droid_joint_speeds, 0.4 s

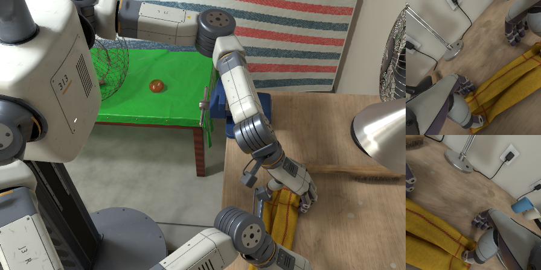R joints 62 52 -73 101 -140 70 -115, 610 -267 426, 0 0 -100, 98 -20 0, 65, tips 15 6 124, 21 86 125, 4 86 126, -13 87 121, -28 88 110. L joints 79 9 -94 80 48 -66 68, 610 -73 426, -4 1 -100, -97 23 4, 64, tips 15 -7 124, 21 -86 125, 4 -86 125, -12 -87 121, -28 -89 109. Torso joints 706. Base. Camera 508 -594 1252, -12 65 -75, 99 13 -4

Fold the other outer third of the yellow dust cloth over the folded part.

[0.07, 0.00, 0.02, -0.01, 0.13, 0.06, -0.09, 0.36, 0.000, 0.003, 0.000, 0.000, 0.000, 0.000, 0.000, 0.000, 0.000, 0.000, 0.000, 0.000, 0.000, 0.000, 0.000, 0.04, -0.01, 0.03, 0.00, 0.07, -0.06, -0.02, 0.34, 0.000, 0.000, 0.000, 0.000, 0.000, 0.000, 0.000, 0.000, 0.000, 0.000, 0.000, 0.000, 0.000, 0.000, 0.000, 0.000, 0.000, 0.000, 0.000]
